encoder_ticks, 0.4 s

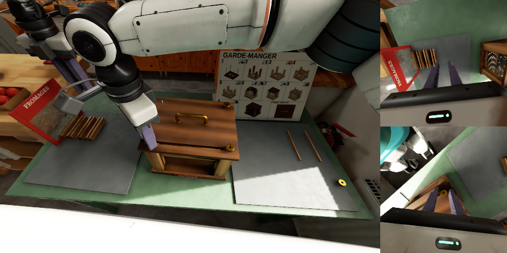R joints 108 -13 -96 82 109 -83 136, 341 145 210, 0 0 -100, 69 72 0, 34. L joints 118 57 -116 80 -75 91 19, 506 411 237, 0 0 -100, -1 -100 0, 27. Torso joints 404. Base. Head 6 53. Camera 144 7 545, 60 6 -80, 10 -99 0
3282,1903,953,2978,3293,1107,3595,34,3391,2700,729,2955,1193,3078,2261,27,404,0,0,2048,2113,2647

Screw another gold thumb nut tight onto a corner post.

3243,1907,983,2979,3249,1076,3068,34,3388,2701,728,2957,1192,3074,2262,27,406,0,0,2048,2113,2647
